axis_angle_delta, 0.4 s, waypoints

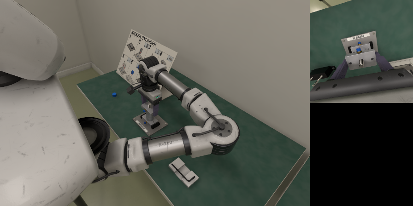R 555 194 96, 0 0 -100, -8 100 0, 75. Base. Camera 231 -327 669, 42 62 -66, 83 -55 1

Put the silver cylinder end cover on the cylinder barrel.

gripper: 9.0
base: 0.0 0.0 0.0
